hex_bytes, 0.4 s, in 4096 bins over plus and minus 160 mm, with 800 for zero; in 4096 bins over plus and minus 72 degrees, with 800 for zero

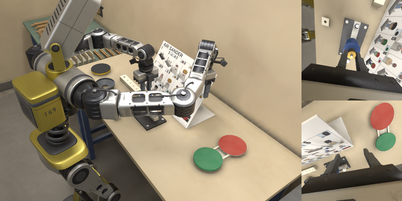R 228 712 987, 0 100 0, 40 0 -92, 71. L -19 776 1068, 0 100 0, 82 0 57, 24. Base. Camera 934, 0 62 79, 100 0 0

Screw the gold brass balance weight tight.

8008008008008008005BA80180280A7FD802AB3FFF800800800
